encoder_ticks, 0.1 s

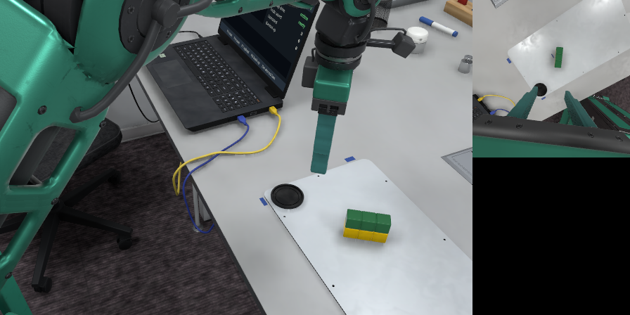R joints -59 39 22 76 33 63 39, 508 580 173, 0 0 -100, 13 -99 0, 70. Camera 600 -19 667, -28 70 -66, 93 38 0
1372,2486,2302,2916,2428,2770,2496,70

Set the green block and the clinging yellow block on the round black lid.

1383,2526,2259,2862,2406,2778,2447,70
